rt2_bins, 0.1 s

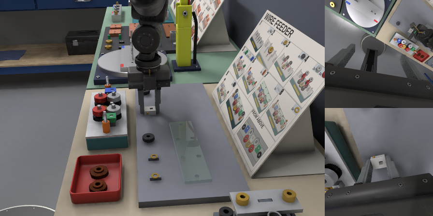R 494 -267 31, 0 0 -100, 96 -27 0, 31. L 457 -10 447, 0 0 -100, 0 -100 0, 110. Camera 196 -1110 504, 33 82 -47, 93 -38 -2

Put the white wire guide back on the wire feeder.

0 128 128 132 128 128 128 193 128 128 128 128 128 128 0
